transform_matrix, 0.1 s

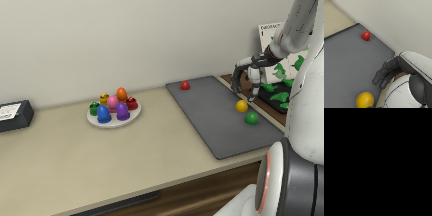R 473 -483 79, 0 1 -100, 96 -26 -1, 55, tips 21 28 177, 34 105 178, 9 105 178, -14 57 93, -30 56 84. Base. Camera 42 215 521, 70 -47 -55, -59 -81 -6
matrix: 0.264 0.965 -0.004 0.473 0.965 -0.264 0.007 -0.483 0.005 -0.005 -1.000 0.079; gripper: 0.055; thumb: 0.021 0.028 0.177; index: 0.034 0.105 0.178; middle: 0.009 0.105 0.178; ring: -0.014 0.057 0.093; little: -0.030 0.056 0.084
base: 0.000 0.000 0.000

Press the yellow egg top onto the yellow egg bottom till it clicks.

matrix: 0.264 0.965 -0.003 0.472 0.965 -0.264 0.007 -0.483 0.006 -0.005 -1.000 0.064; gripper: 0.056; thumb: 0.022 0.028 0.177; index: 0.034 0.104 0.178; ring: -0.014 0.056 0.093
